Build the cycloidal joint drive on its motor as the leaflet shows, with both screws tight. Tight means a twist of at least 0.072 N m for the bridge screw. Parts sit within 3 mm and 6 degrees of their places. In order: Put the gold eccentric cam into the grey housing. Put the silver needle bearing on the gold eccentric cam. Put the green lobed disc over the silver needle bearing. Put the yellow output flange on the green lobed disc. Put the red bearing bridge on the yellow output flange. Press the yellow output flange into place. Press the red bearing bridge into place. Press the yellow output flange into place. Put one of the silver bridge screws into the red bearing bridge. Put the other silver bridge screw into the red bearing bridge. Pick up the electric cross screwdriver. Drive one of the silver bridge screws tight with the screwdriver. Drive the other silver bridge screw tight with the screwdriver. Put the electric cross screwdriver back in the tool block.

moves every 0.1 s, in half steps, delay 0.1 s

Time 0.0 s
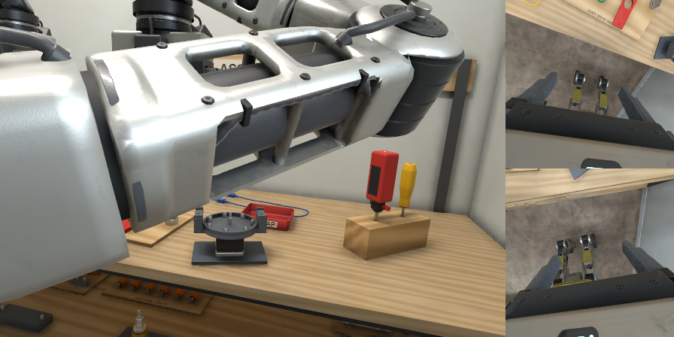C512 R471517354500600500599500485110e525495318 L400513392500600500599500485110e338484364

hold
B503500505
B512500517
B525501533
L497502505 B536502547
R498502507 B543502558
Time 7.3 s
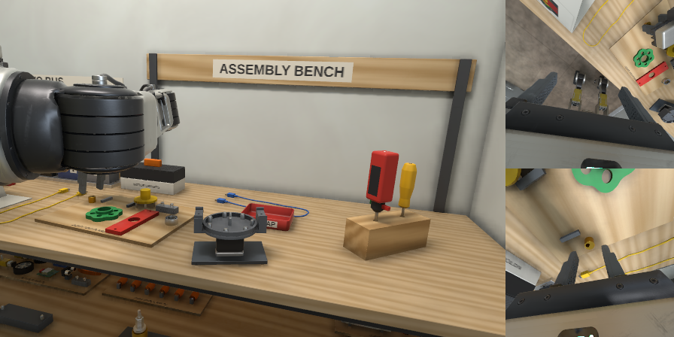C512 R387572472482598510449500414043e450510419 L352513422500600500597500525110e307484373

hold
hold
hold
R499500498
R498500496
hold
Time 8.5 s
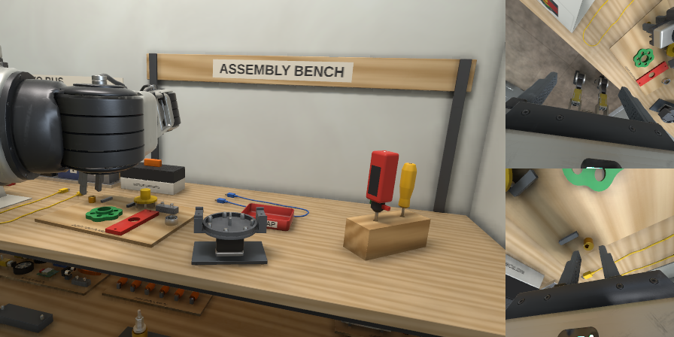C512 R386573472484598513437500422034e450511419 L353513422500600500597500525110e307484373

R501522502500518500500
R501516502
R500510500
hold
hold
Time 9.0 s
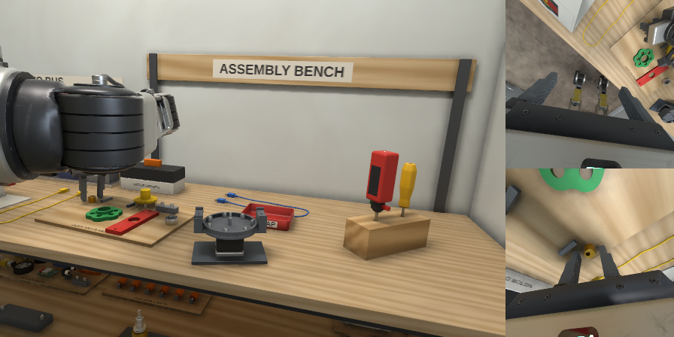C512 R387578472485598514429500430034e449512419 L353513422500600500597500525110e307484373

R502500499500500500467
hold
hold
hold
R500498500
R498486501
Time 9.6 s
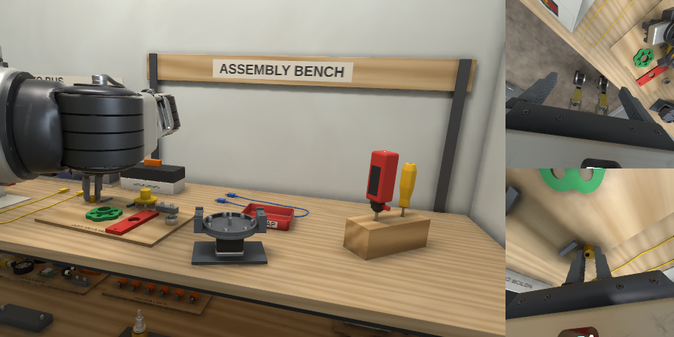C512 R387578472485598515429500430018e450512419 L353513422500600500597500525110e307484373

R498474501
R499468498
R499470498
R499482498
hold
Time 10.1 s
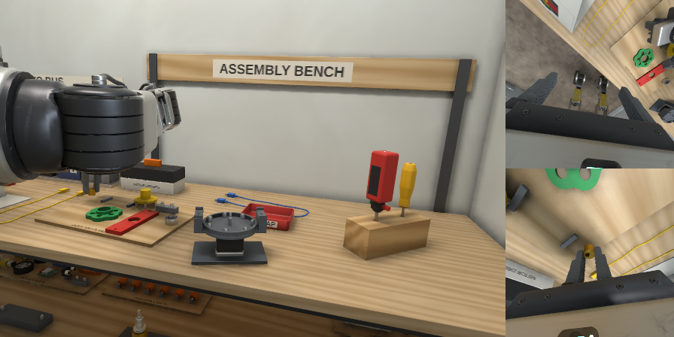C512 R387571472485598515429500430018e450509419 L353513422500600500597500525110e307484373

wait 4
R501500502
hold
hold
hold
R521490493500490500500
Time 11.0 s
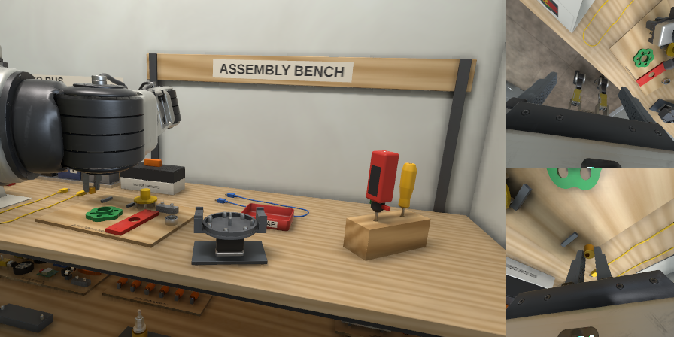C512 R387571472485598514429500430018e450509419 L353513422500600500597500525110e307484373

R544482485500478500500
R566478476500464500500e580482498
R581480468500452500500
R589480464500446500500
R590482461497442499500
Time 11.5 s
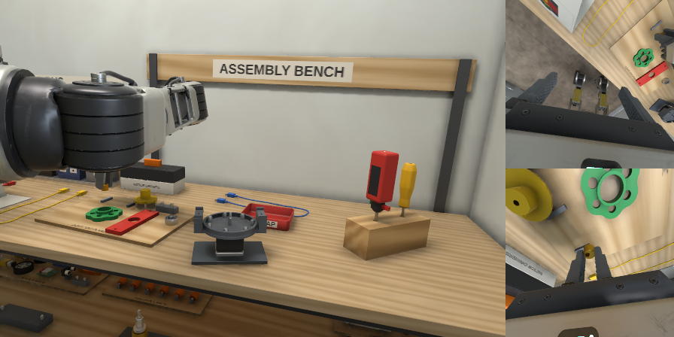C512 R403566466481598510454501411018e473505417 L353513422500600500597500525110e307483373

R586482461497438499500
R581484461499438498500
R577486461499438498500
R575484462497438499500
R574486460498440501500
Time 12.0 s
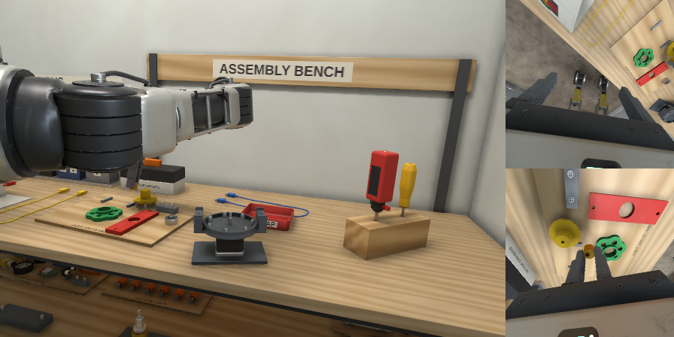C512 R425562456480598498511501401018e493506409 L353513422500600500597500525110e307483373

R571486460500440500500e550494466
R572488457499438498500
R573490454499438498500
R570492453500440500500
R568492453497440499500
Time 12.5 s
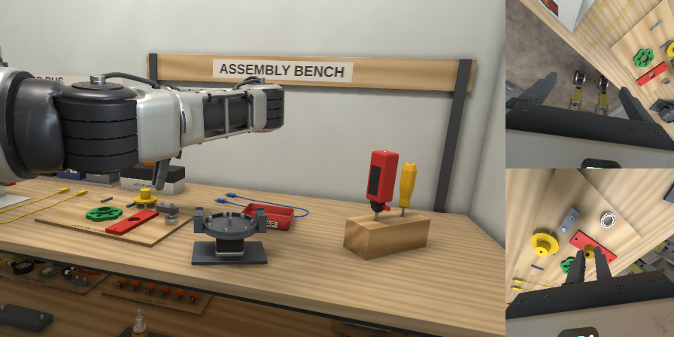C512 R446558444484598488564501423018e507506398 L353513422500600500597500525110e307484373

R565490452497438499500
R562490451499438498500
R566490449499440498500
R569490447500440500500
R571490446500438500500
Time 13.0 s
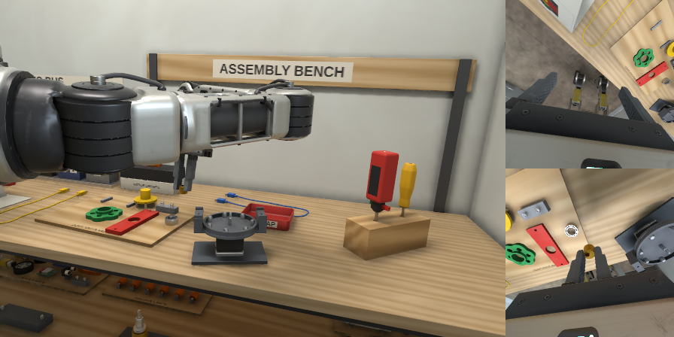C512 R464556430494598481596500472018e517508386 L353513422500600500597500525110e307484373

R571490442499438498500
R571490437499442498500
R571490437498444501500
R565496440497452499500
R557500445499460498500
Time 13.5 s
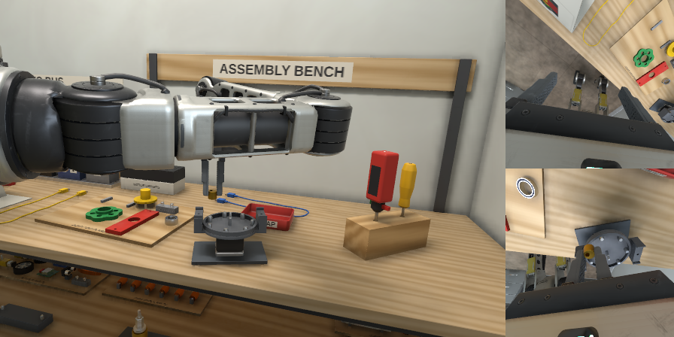C512 R484553413505598481596501527018e526511367 L353513422500600500597500525110e307484373

R540506460500472500500
R525510475500484500500
R511510487499492498500
R503508496
R500506500
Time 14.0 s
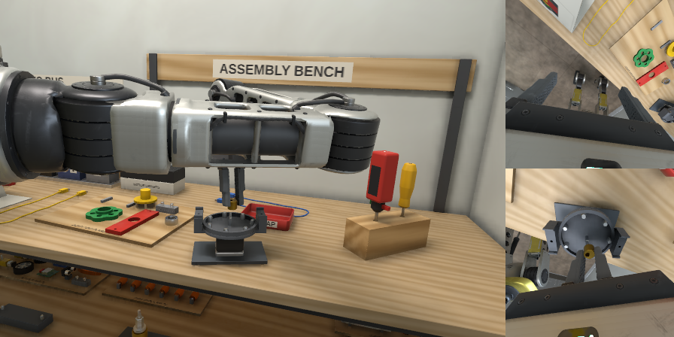C512 R492555405510598482589500545018e529513358 L353513422500600500597500525110e307484373

hold
hold
hold
R498502501
R498504501
R500506500
